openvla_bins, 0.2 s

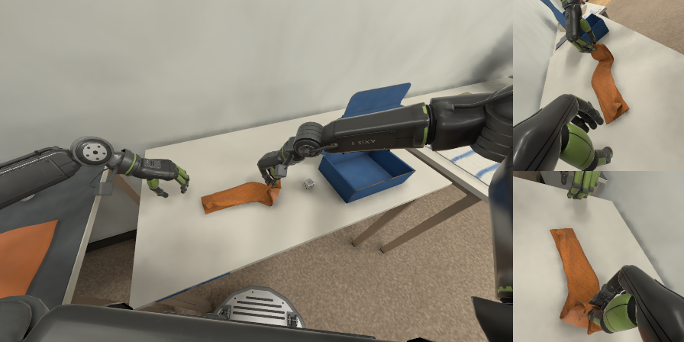R 46 38 576, 8 71 70, -81 -36 46, 1, tips 15 35 125, 21 50 125, 4 52 125, -13 47 122, -28 49 109. L -263 66 544, 0 67 75, -92 29 -26, 37, tips 15 -21 124, 21 -73 125, 4 -73 126, -13 -73 122, -27 -76 110. Base. Head 5 48. Camera 1354, 0 -67 -75

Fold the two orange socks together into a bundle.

127 128 128 128 128 128 0 128 128 128 128 128 128 128 128 128 128 128 128 128 128 128 128 128 128 128 128 128 98 128 128 128 128 128 128 128 128 128 128 128 128 128 128 128 128 128 128 128 128
